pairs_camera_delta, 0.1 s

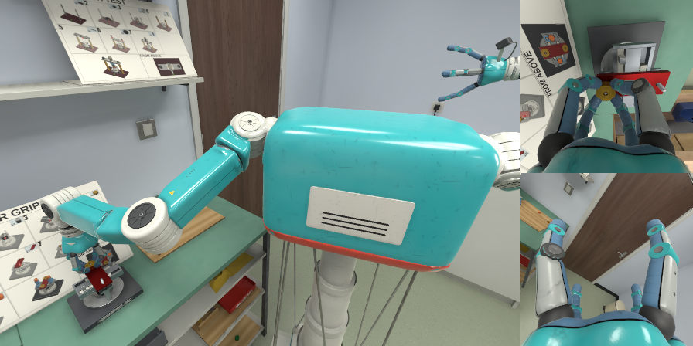R 574 -303 722, -79 -15 59, 60 -28 75, 126, tips 0 -73 123, 72 0 123, 0 72 123, -72 0 123. L -496 267 689, -1 89 46, 100 -1 4, 22, tips 0 17 123, 18 0 123, 0 -18 122, -17 0 122. Base. Camera 668, 1 -89 -45

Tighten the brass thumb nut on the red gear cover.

R: position x=+1 y=+0 z=+0 | L: position x=-1 y=-1 z=-1 rotation rx=+0.0 ry=-0.4 rz=-0.2 grip=+2 thumb thumb_x=+0 thumb_y=+2 thumb_z=+0 index index_x=+1 index_y=+0 index_z=+0 middle middle_x=+0 middle_y=-1 middle_z=+0 ring ring_x=-1 ring_y=+0 ring_z=+0 | base forward=+0 left=+0 turn_left=+0.0
